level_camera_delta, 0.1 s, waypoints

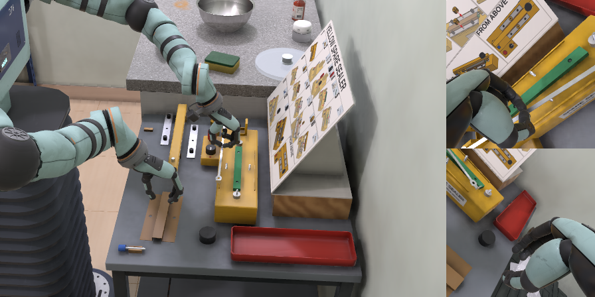R -100 816 915, 0 100 0, 100 0 -5, 26, tips 12 20 104, 18 58 105, 3 58 105. L 31 863 1156, -15 99 -1, -99 -15 -5, 0, tips 15 -31 91, 16 -43 92, 5 -37 54. Base. Camera 1769, 2 60 80, 100 -4 0

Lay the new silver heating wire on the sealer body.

R500500500500500500499t500500500i500501500m500499500 L539510473500500501500t501495498i501504498m500500501 B500500500
